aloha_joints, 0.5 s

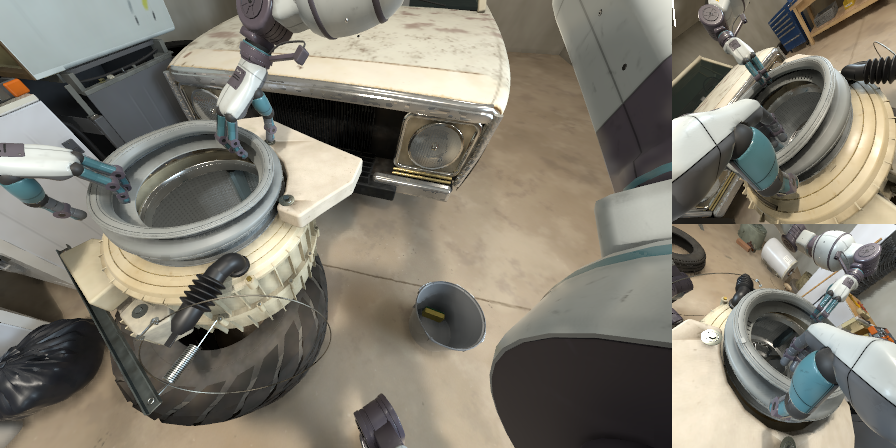R joints -25 142 52 90 -36 54 104, 787 -134 905, 13 -6 -99, -18 98 -8, 62, tips 22 17 154, 30 99 155, 6 99 155. L joints 96 48 -45 94 99 -80 -51, 780 215 879, 13 -7 -99, -6 99 -8, 61, tips 21 -17 153, 30 -99 154, 6 -99 155. Torso joints 279. Head -32 52. Camera 243 -39 1221, 53 -32 -78, -52 -85 0
[1.678, 0.845, -0.784, 1.646, 1.722, -1.393, -0.895, 0.52, 0.021, -0.017, 0.153, 0.030, -0.099, 0.154, 0.006, -0.099, 0.155, -0.438, 2.483, 0.913, 1.565, -0.624, 0.946, 1.807, 0.52, 0.022, 0.017, 0.154, 0.030, 0.099, 0.155, 0.006, 0.099, 0.155, 0.279, -0.550, 0.901]

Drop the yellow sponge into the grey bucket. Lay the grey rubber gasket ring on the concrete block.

[1.678, 0.845, -0.784, 1.646, 1.722, -1.393, -0.895, 0.38, 0.021, -0.024, 0.153, 0.030, -0.089, 0.154, 0.006, -0.089, 0.154, -0.438, 2.483, 0.913, 1.564, -0.623, 0.946, 1.807, 0.37, 0.022, 0.025, 0.154, 0.030, 0.089, 0.155, 0.006, 0.087, 0.155, 0.279, -0.548, 0.899]
